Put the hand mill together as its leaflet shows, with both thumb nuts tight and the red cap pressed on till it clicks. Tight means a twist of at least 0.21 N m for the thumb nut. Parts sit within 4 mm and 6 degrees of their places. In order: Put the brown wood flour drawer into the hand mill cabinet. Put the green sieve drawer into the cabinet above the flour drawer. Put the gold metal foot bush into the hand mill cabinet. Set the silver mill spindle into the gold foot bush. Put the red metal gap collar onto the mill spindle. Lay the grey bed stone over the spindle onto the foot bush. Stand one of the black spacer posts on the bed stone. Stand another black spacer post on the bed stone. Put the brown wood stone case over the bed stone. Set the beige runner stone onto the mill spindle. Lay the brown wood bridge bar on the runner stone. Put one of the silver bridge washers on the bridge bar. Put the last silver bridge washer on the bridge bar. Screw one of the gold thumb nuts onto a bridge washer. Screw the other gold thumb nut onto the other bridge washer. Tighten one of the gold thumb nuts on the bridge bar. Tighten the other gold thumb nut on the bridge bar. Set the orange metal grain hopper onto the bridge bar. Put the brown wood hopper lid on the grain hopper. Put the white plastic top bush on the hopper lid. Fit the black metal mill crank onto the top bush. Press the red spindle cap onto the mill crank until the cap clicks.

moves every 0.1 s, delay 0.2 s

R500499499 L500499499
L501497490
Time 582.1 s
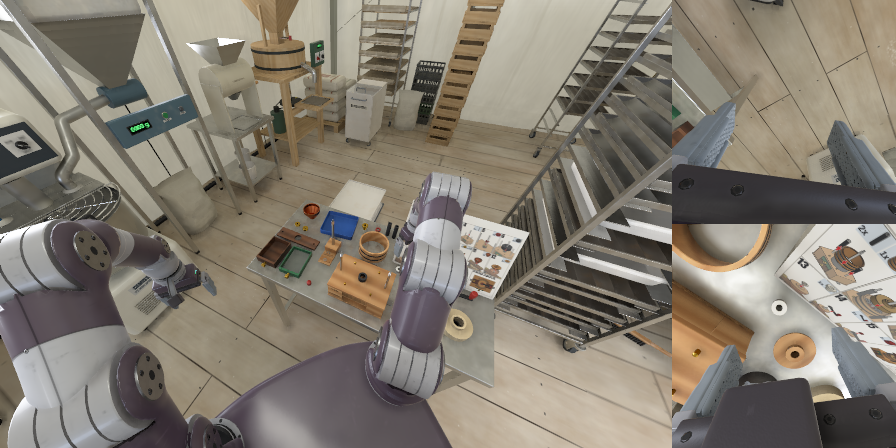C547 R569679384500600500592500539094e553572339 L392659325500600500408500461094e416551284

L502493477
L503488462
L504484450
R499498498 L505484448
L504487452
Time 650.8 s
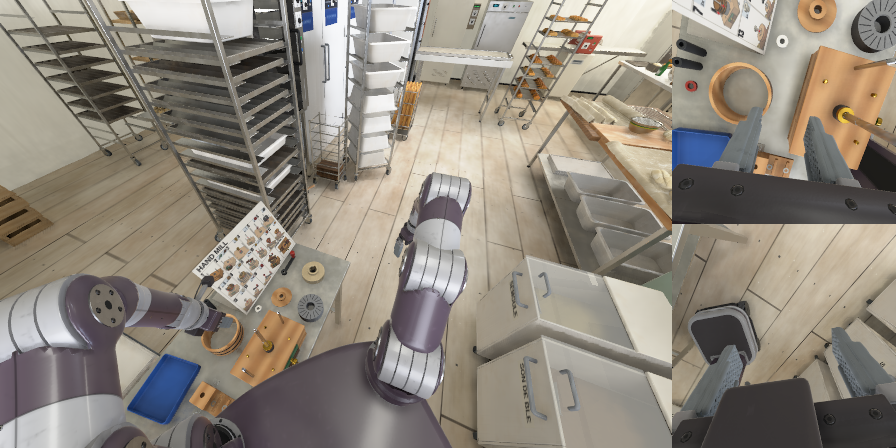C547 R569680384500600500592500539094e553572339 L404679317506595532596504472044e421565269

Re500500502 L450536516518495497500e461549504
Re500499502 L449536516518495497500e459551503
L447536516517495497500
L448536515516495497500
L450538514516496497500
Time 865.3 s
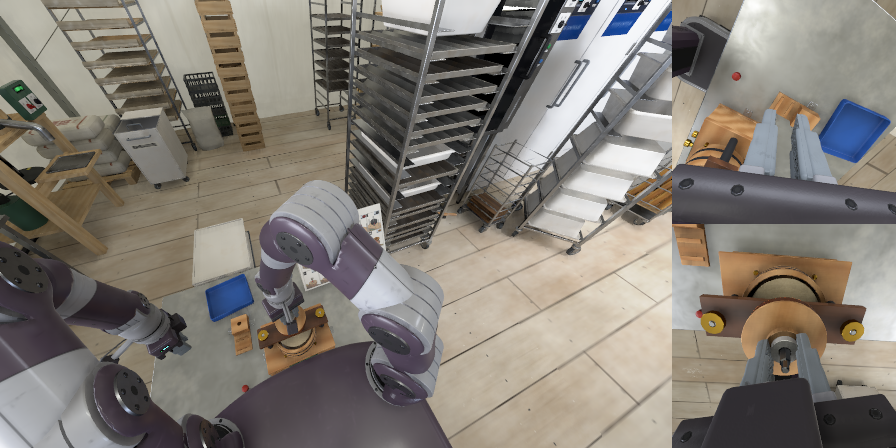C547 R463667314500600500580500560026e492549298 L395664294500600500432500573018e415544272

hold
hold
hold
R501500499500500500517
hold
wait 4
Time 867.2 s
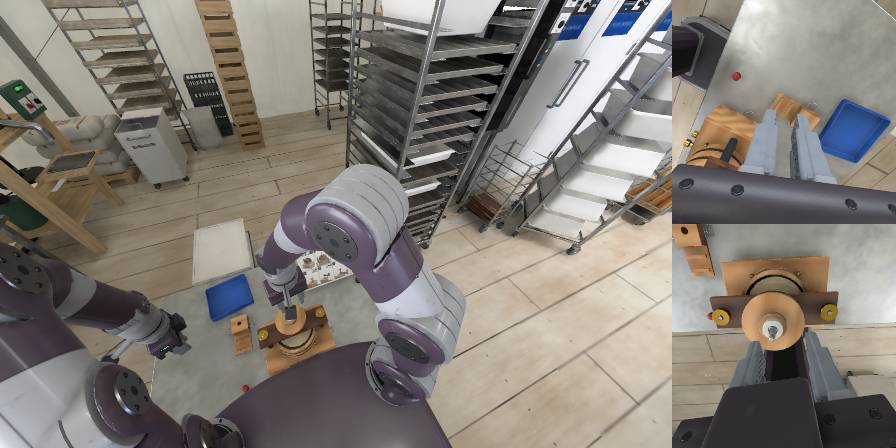C547 R468652319499600500588501548043e504540294 L395664294500600500432500573018e415544272

R539537539501528500500
R540538539501531500500
R540538538501532499488
R539538539502533499500
R539539539502533499500
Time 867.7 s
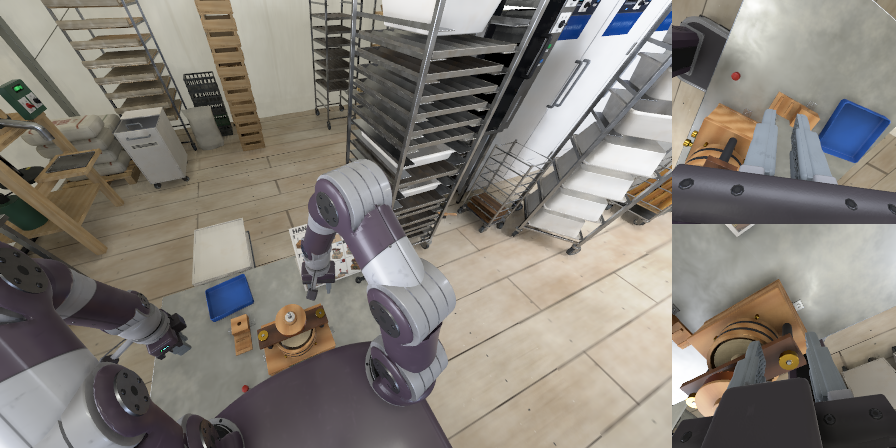C547 R489673340499600498600500495042e505552317 L395664293500600500432500573018e415544271

R540539538502533499500
R540539538502533499500
R539539539502532500500
R538539539501531500500
R538540538501529499500
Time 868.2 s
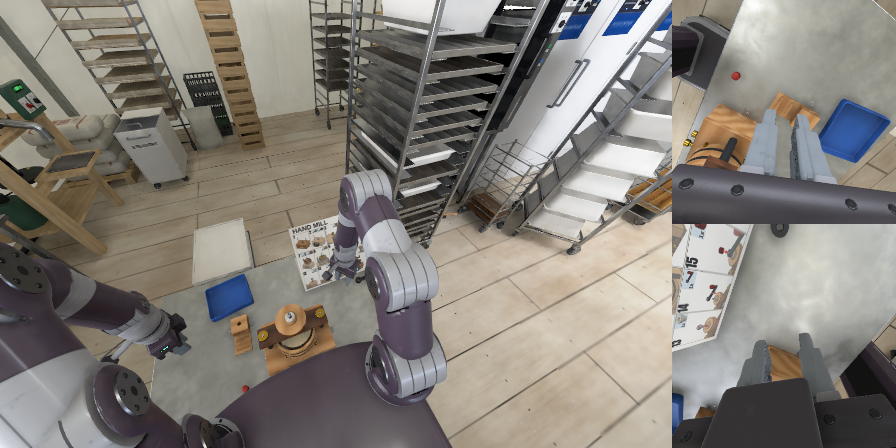C547 R509694361499600499579500439031e515571338 L395664293500600500432500573018e415544271

R538540537501526499500
R535538534502522499500
R531536529502518499500
R522532520502512499500
R513525511502506499500
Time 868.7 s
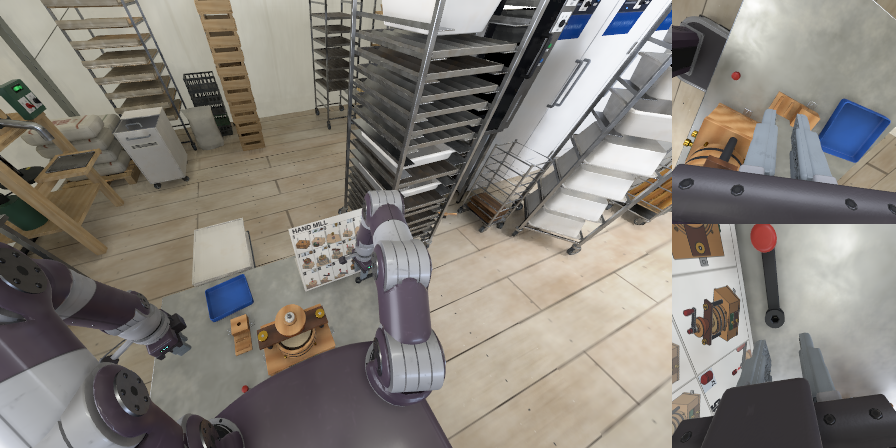C547 R527715379499600499546499411031e528594350 L395664293500600500432500573018e415544270

R506513504501503500500
R502504501501501500500
hold
hold
hold
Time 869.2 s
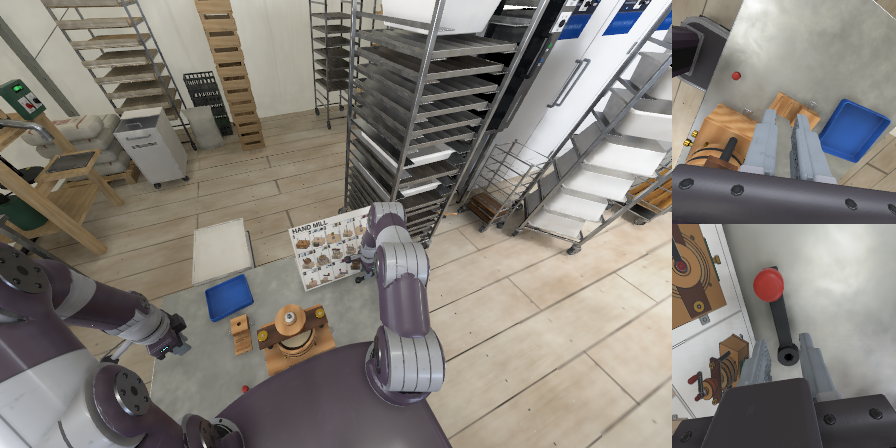C547 R531722383500600500540500408031e531602352 L395664293500600500432500573018e415544271

R500499499
hold
R499499499
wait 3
R500510499
R500520499
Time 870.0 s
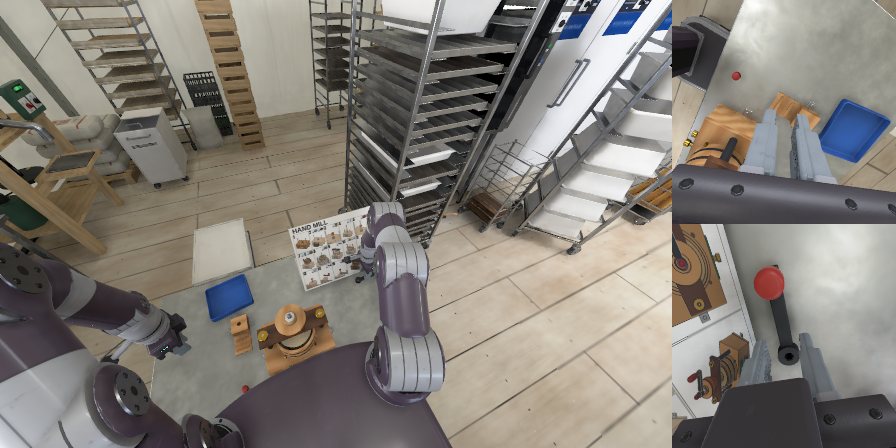C547 R530722383500600500540500409031e530602352 L395664293500600500432500573018e415544271

R501522499
R501517500
R501509500
R500502499
hold
